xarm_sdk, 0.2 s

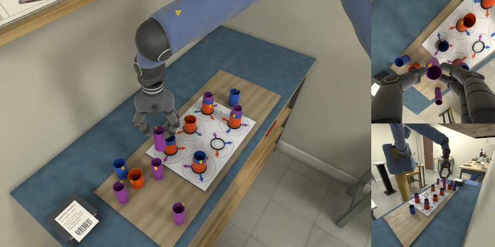R 599 -664 217, 0 0 -100, -100 2 0, 29, tips 0 -27 177, 15 26 178, -15 24 178. Camera 583 -109 887, -9 -65 -76, -99 13 0
arm.set_servo_cartesian([599.4, -663.8, 217.1, -179.8, -0.2, -91.1])
arm.set_gripper_position(165)
arm.move_thumb(0.0, -26.8, 176.5)
arm.move_index(15.2, 25.9, 178.3)
arm.move_middle(-15.2, 24.5, 177.6)

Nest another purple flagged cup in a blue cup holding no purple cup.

arm.set_servo_cartesian([568.9, -656.2, 219.9, -180.7, 0.5, -82.0])
arm.set_gripper_position(83)
arm.move_thumb(0.0, -19.3, 174.3)
arm.move_index(15.2, 18.8, 176.4)
arm.move_middle(-15.2, 19.5, 176.4)
